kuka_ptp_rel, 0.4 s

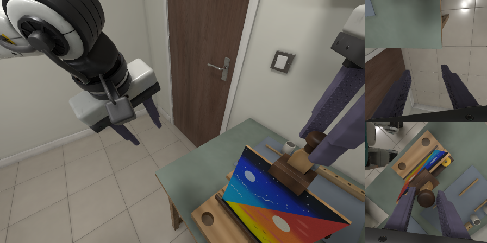R joints 129 36 -91 106 -53 102 -15, 354 -136 1205, 0 0 -100, 100 -4 0, 40. L joints 115 52 -84 132 -83 95 -45, 388 180 1122, 37 0 -93, -76 58 -30, 57. Torso joints 399. Base. Head 15 40. Camera 152 22 1378, 74 20 -64, 26 -97 0

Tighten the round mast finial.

R: PTP_REL {A1 -3.54, A2 -0.14, A3 4.32, A4 -0.19, A5 -1.60, A6 2.51, A7 -44.78}
L: PTP_REL {A1 0.03, A2 -0.06, A3 0.02, A4 -0.08, A5 0.05, A6 0.04, A7 -0.02}
